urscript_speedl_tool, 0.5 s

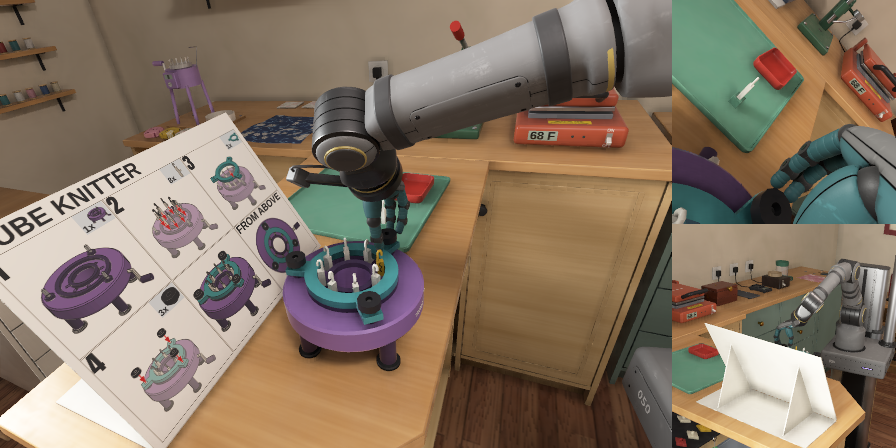R 40 303 459, 0 100 0, 50 0 86, 36, tips 13 15 104, 18 64 106, 3 63 105. Base. Camera 425, -6 52 85, 99 11 0

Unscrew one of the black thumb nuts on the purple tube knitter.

speedl(in_tool([-0.001, 0.002, 0.000, 0.00, 0.01, 0.01]), a=5)
rq_move(178)
set_thumb([0.000, 0.011, 0.000])
set_index([0.000, -0.018, 0.002])
set_middle([0.000, -0.010, 0.000])
set_base([0.000, 0.000, 0.000])
